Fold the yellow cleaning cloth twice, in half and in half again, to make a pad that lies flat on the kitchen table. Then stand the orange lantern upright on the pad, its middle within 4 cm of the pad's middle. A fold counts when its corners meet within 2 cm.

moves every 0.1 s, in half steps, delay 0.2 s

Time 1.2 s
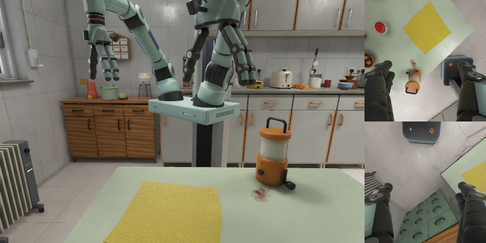C514 R422502443500600500569500428152t500408677i515590678m485590678e436430531 L520501375500600500431500572153t500592677i515409678m485409678e553418456

hold
L498506501500498500500t500496500i500504500m500504500
L494518500500494500500t500497501i500503501m500503501
L485538500500490500500t500487504i500510503m500510503
L479558502500484500500t500499500i500501500m500501500
L472576505500478500500t500496501i500504501m500504501
L468588504500474500500t500490502i500508502m500508502
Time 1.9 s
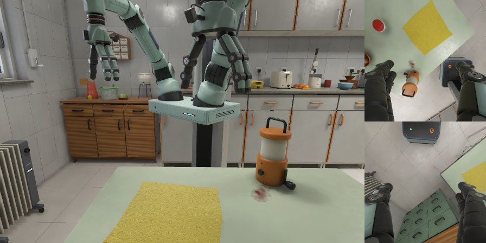C514 R422502443500600500569500428152t500408677i515590678m485590678e436430531 L517507375500600500427500568147t500585679i515415680m485415680e552419454

L466596503498472499500t500502499i500498499m500498499
L465598505498472499500t500496501i500503501m500503501
L465598505498472499500t500508497i500494498m500494498
L465598505498472499500i500497498m500497498
L463598504498472501500
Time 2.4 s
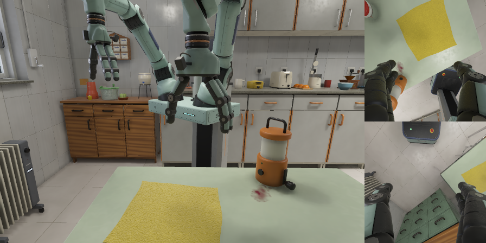C514 R422502443500600500569500428152t500408677i515590678m485590678e436430531 L509532376501600501412501548142t500582679i515418680m485418680e545424448

L465598505498472501500
L468590504498472499500
L470578504500476500500
L477560502498482501500e479530478
L487540501498488501500
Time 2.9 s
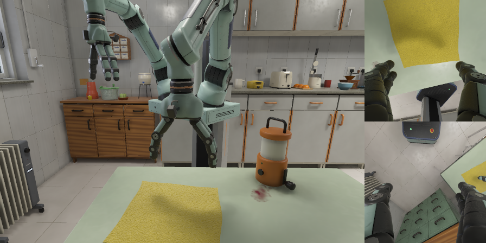C514 R422502443500600500569500428152t500408677i515590678m485590678e436430531 L499558377502600500403502523150t500587677i515415678m485415678e534434439

L494520500
L496508501
L498500501500500500500
hold
hold
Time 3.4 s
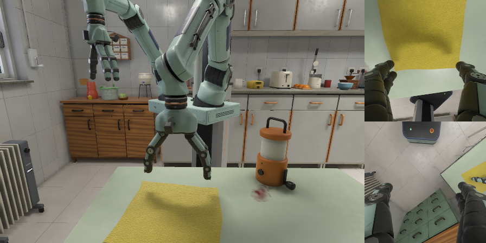C514 R422502443500600500569500428152t500408677i515590678m485590678e436430531 L497566377501600500401501516150t500587677i515415678m485415678e530439435

L502504501
L504512499
L506526500
L508538500500502500500
L508546500
L508548500
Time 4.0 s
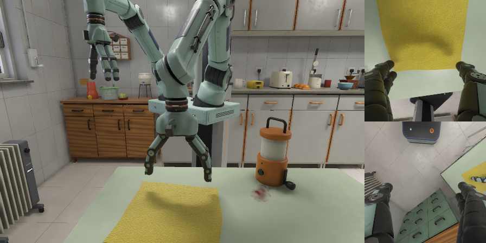C514 R422502443500600500569500428152t500408677i515590678m485590678e436430531 L497568377501600500401501516150t500587677i515415678m485415678e530440434

L506544502
L503536503
L502524501
L502520501500502500500
L499520502
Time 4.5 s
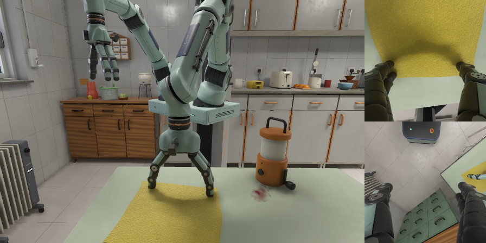C514 R422502443500600500569500428152t500408677i515590678m485590678e436430531 L499580377501600500401501517150t500588677i515415678m485415678e529446430

L499522502
hold
Lt500499500
L502522501501500496500i500501501
Lm500500501
Lt500498501
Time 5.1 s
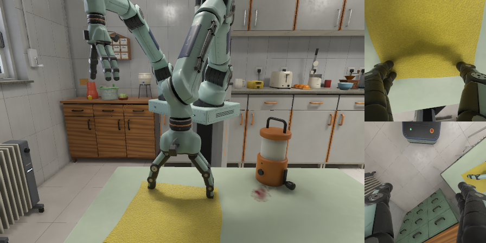C514 R422502443500600500569500428152t500408677i515590678m485590678e436430531 L499580377500600500401500517152t500588676i515414677m485414678e529447430

L502516501
L502508501i500502501
L502504501m500501500
Lt500498501i500502501
hold
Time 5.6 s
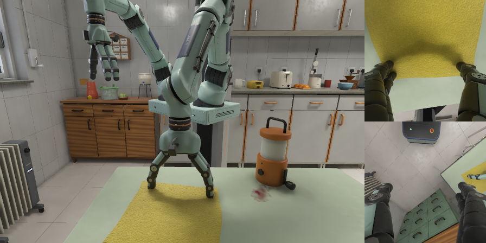C514 R422502443500600500569500428152t500408677i515590678m485590678e436430531 L499580377500600500401500517151t500587676i515414678m485414678e529446430

Lt500498502
hold
hold
Lt500498501
L501506502
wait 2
Lt500497500
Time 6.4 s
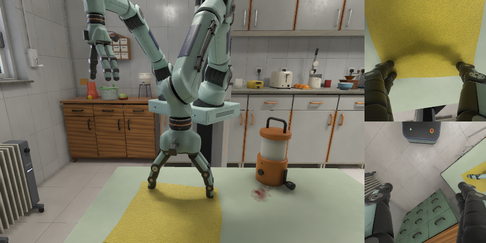C514 R422502443500600500569500428152t500408677i515590678m485590678e436430531 L499580377500600500401500517150t500587677i515415678m485415678e529446430

hold
Lm500499500
L502504501
hold
L501504502
L500504508m500501500
L498504514501498498500
L493504525501496498500i500501500
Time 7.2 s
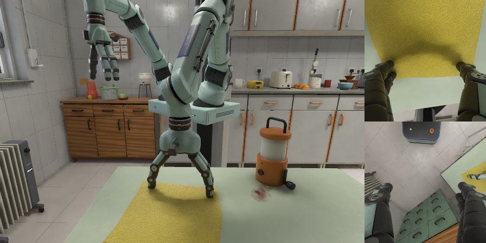C514 R422502443500600500569500428152t500408677i515590678m485590678e436430531 L499580377500600500401500517151t500587676i515414678m485414678e529446430

L490504535501494498500
L488504544501494498500
L486504550501494498500t500499501
L483504553501492498500
L484504556501492498500t500500501e483484518
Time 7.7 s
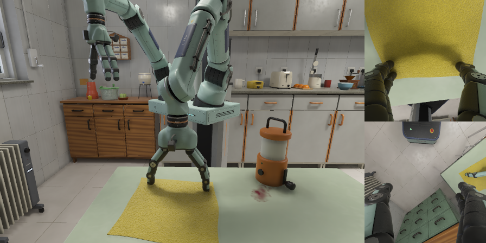C514 R422502443500600500569500428152t500408677i515590678m485590678e436430531 L497580385500600500401500512149t500586677i515415678m485414678e527443433

L484504556501492498500t500501500e483484518
L485504554501492496500e478486519
L487504548501492496500e479488517
L489504540501494498500t500499500e481492516
L492504529i500499500e482494512
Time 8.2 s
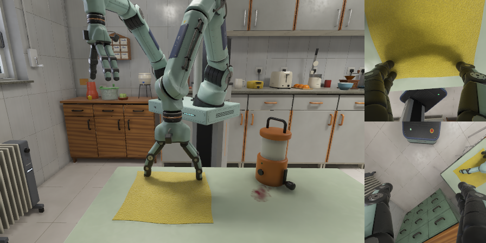C514 R422502443500600500569500428152t500408677i515590678m485590678e436430531 L492580398500600499400500504151t500588677i515415678m485414678e523438438

L494504521502498499500
hold
Li500501500
hold
hold
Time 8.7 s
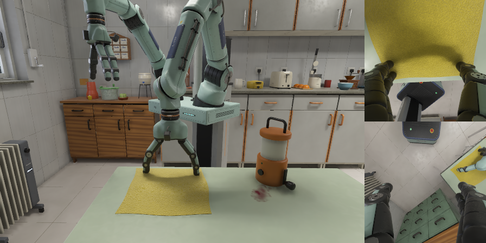C514 R422502443500600500569500428152t500408677i515590678m485590678e436430531 L491580404500600500400500502151t500587677i515414678m485414678e521436440

L500504508
L500504515
L501504517
L501502513
L502498509
L501492504
L500478500
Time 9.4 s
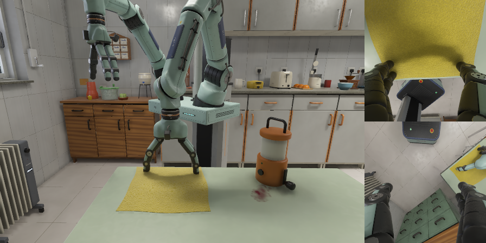C514 R422502443500600500569500428152t500408677i515590678m485590678e436430531 L491580406500600500400500502151t500587676i515414678m485414678e521435441

L499468496
L499476496t500501500
hold
L500500500
hold
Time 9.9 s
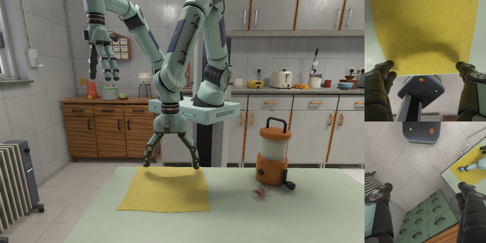C514 R422502443500600500569500428152t500408677i515590678m485590678e436430531 L491575406501600500400501502150t500587677i515414678m485414678e522432444

Rt500501500i500499500m500499500 Lt500498500i500502500m500502500
R505504497500498500500t500505500i500495500m500495500 L499498498t500495500i500506500m500505500
R512510495500496500500t500508500i500492500m500492500 L500498492t500491500i500509500m500508500
R523520492500492500500t500510500i500490500m500490500 L500496484t500490500i500510500m500510500
R533528486500490500500t500510500i500490500m500490500 L500494477t500491500i500510500m500511500
R542536483500486500500t500509500i500489500m500489500 L500492471t500493500i500511500m500511500
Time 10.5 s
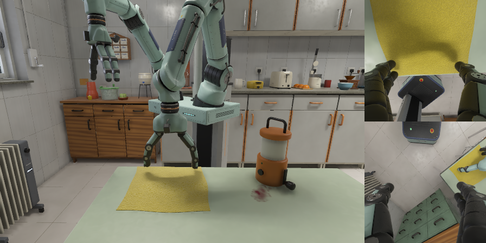C514 R423503442500600500570500429149t500413677i515585679m485585679e436430530 L491574405501600500400501502141t500583677i515420678m485419678e523432444

R547540480500484500500t500507499i500490499m500490499 L499492465t500494500i500511500m500511500
R549542480500484500500t500506499i500490499m500490499 L499490465t500494500i500512500m500512500
R550542479498484499500t500506500i500490500m500490500 L499490465t500494500i500512500m500512500
R547542480498484499500t500507500i500489500m500489500 L499492465t500493499i500512500m500512500
R547542480500484500500t500508500i500488500m500488500 L499492465t500492499i500512500m500511500
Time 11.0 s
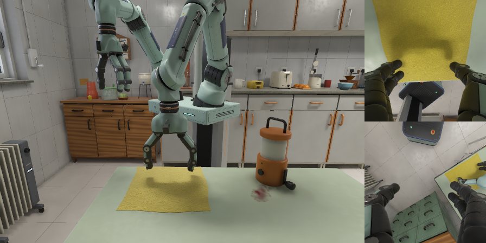C514 R433512438500600500578500437122t500425677i515570678m485570678e440433526 L491573398501600500400501502115t500571677i515435678m485434678e524434441

R550542479500484500500t500508500i500488500m500488500 L501492465t500491500i500512500m500512500
R552542479498484499500t500509500i500489500m500489500 L499490465t500491500i500512500m500512500
R549542480498484499500t500508500i500489500m500489500 L499490465t500490500i500510500m500511500
R547542480501484498500t500509500i500488500m500488500 L499490465t500491500i500505500m500505500
R549540480501484498500t500509500i500490500m500490500 L501492465t500491500i500504500m500504500
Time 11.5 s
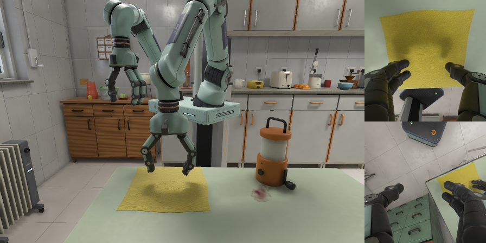C514 R448524432500600500587500451093t500437677i515553678m485553678e444438519 L491570388501600501400501502083t500559677i515454678m485453678e524437438

R549542480498484499500t500509500i500495500m500495500 L499492465t500490500i500502500
R547542480498484499500t500510500i500497500m500497500 L499490466t500499500i500501500m500501500
R547542480498484499500t500511500 L499490465498500499500t500494499i500506499m500507499
R550542479500484500500t500502500i500497500m500497500 L499492465t500499500i500501500m500501500
R550542479500484500500t500509499i500490499m500490499 L499492465t500495500
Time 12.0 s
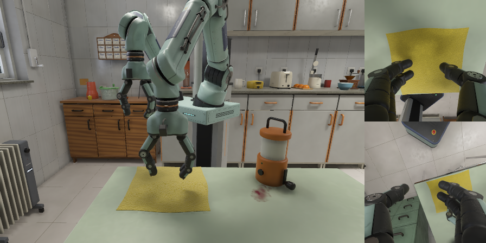C514 R461536427501600500594499465068t500450677i515541678m485541678e450445512 L490567378501600501400501502064t500546677i515460678m485460678e524440436

R549542480498484499500t500502500i500499500m500499500 L499490465t500496500i500501500m500501500
R549542480498484499500t500504500i500499500m500499500 L499490465t500490499i500506499m500506499
R549542480498484499500i500505500m500505500 L499490466t500498500i500499500m500499500
R550542479498484499500i500503500m500503500 L499492465
R550542479500484500500 L499490465i500495501
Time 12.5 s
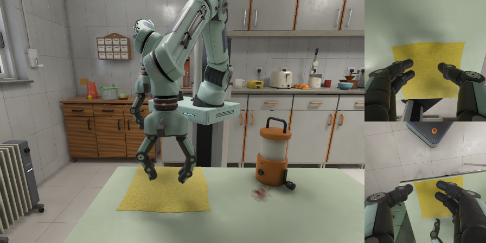C514 R474547421501600500598499479055t500459676i515537678m485537678e457455505 L490565369501600500400501502055t500540676i515463678m485463678e524444433

R547540480500484500500 L499490466
R542538483498486499500 L500492469
R535532485498488499500 L501494473m500499500
R525522490t500499500 L499494481
R517514492500496500500 L499496487
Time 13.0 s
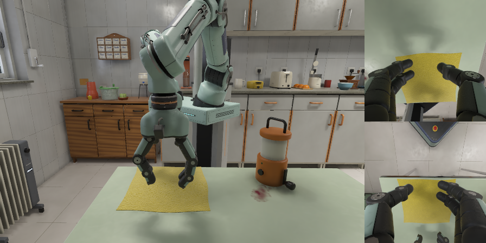C514 R487558416501600500600499494057t500460677i515539678m485539678e466466499 L490563359501600500400501502057t500540676i515461678m485461678e523450429

R507506496
hold
hold
hold
R499506498 L497506503
